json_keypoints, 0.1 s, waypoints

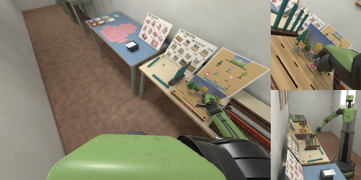R 431 -533 882, 21 -20 -96, 85 -45 28, 0, tips 21 60 115, 21 72 127, 4 65 128, -9 33 67. Base. Camera 117 2 1560, 51 2 -86, 3 -100 0
{"arm": {"points": [405.2, -509.3, 997.1, 422.1, -528.9, 879.5, 439.1, -537.9, 885.2], "thumb": [20.7, 60.1, 115.2], "index": [20.5, 72.4, 126.8], "middle": [3.7, 64.6, 128.3], "ring": [-9.3, 32.8, 67.2]}, "base": [0.0, 0.0, 0.000]}

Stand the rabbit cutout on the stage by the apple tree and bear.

{"arm": {"points": [404.8, -509.2, 992.1, 422.0, -529.0, 874.5, 438.9, -538.0, 880.3], "thumb": [21.1, 77.0, 102.5], "index": [20.5, 60.8, 124.8], "middle": [4.4, 54.4, 124.4], "ring": [-9.2, 32.9, 67.2]}, "base": [-0.1, 0.0, 0.001]}
